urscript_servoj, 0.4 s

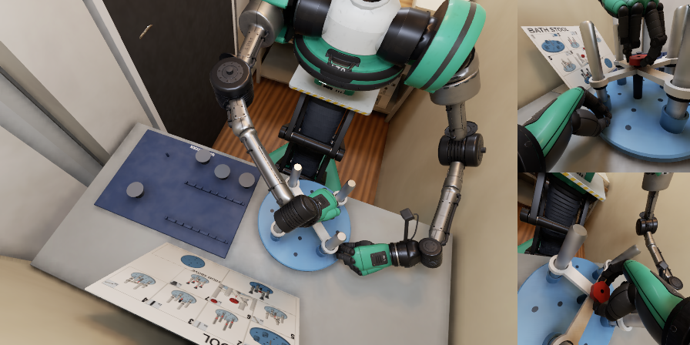R joints 86 2 -89 56 120 -90 -98, 441 86 132, -1 2 -100, -87 49 2, 38, tips 14 19 124, 24 73 125, 7 72 125, -10 40 61, -21 40 56. L joints 15 41 -12 88 99 -64 -40, 473 202 38, -13 -55 -83, -74 61 -29, 0, tips 16 -45 123, 23 -51 125, 6 -48 123, -10 -43 56, -22 -42 51. Torso joints 277. Base. Camera 715 36 804, -42 -17 -89, -43 90 2
servoj([1.5092, 0.0392, -1.5534, 0.9744, 2.1007, -1.5711, -1.7153]) # right
rq_move(155) # right
set_thumb([0.014, 0.019, 0.124]) # right
set_index([0.024, 0.073, 0.125]) # right
set_middle([0.007, 0.072, 0.125]) # right
set_ring([-0.010, 0.040, 0.061]) # right
set_little([-0.021, 0.040, 0.056]) # right
servoj([0.2636, 0.7125, -0.2114, 1.5394, 1.7198, -1.1105, -0.6956]) # left
rq_move(255) # left
set_thumb([0.016, -0.045, 0.123]) # left
set_index([0.023, -0.051, 0.125]) # left
set_middle([0.006, -0.048, 0.123]) # left
set_ring([-0.010, -0.043, 0.056]) # left
set_little([-0.022, -0.042, 0.051]) # left
set_torso([0.277])
set_base([0.000, 0.000, 0.0000])

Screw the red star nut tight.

servoj([1.5459, 0.3560, -1.6295, 1.4673, 1.9847, -0.9872, -0.8965]) # right
rq_move(197) # right
set_thumb([0.016, 0.031, 0.122]) # right
set_index([0.023, 0.066, 0.124]) # right
set_middle([0.007, 0.068, 0.124]) # right
set_ring([-0.010, 0.040, 0.059]) # right
set_little([-0.021, 0.040, 0.052]) # right
servoj([0.2637, 0.7093, -0.2160, 1.5275, 1.7169, -1.1126, -0.7009]) # left
set_thumb([0.018, -0.060, 0.116]) # left
set_index([0.021, -0.042, 0.121]) # left
set_middle([0.005, -0.042, 0.121]) # left
set_ring([-0.010, -0.042, 0.056]) # left
set_little([-0.021, -0.041, 0.051]) # left
set_torso([0.276])
set_base([0.000, 0.000, 0.0002])
